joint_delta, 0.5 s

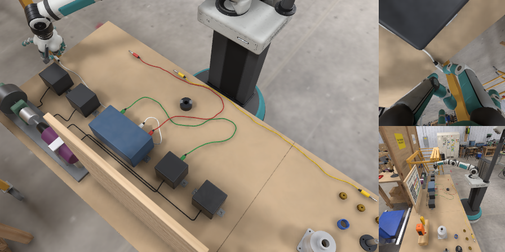R joints 34 69 36 -15 68 69, 672 -481 37, -4 -27 -96, -13 -95 27, 158, tips 0 28 98, 16 -5 146, 69 96 129, -69 95 130, -16 -5 146. Torso joints 673. Base. Camera 1000 504 1008, -38 -29 -88, -63 78 1

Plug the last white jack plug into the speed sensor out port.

R499516507493480514500t500500499i501500500m499499501r500499500l500500500
